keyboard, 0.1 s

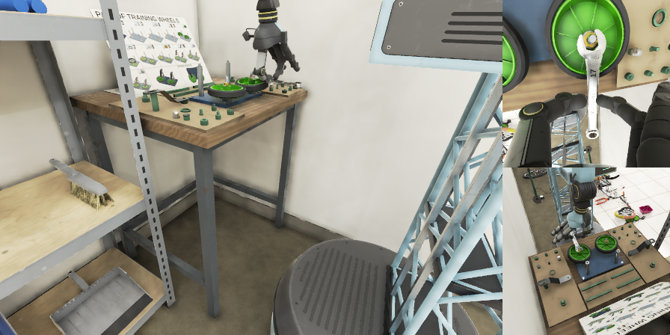R 75 138 885, 14 98 14, 63 -20 75, 14, tips 0 -11 158, 30 122 160, 0 27 163, -30 122 160. Base. Camera 1012, 2 49 87, 100 -3 0

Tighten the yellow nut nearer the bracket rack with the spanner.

> x14 thumb 0 1 0
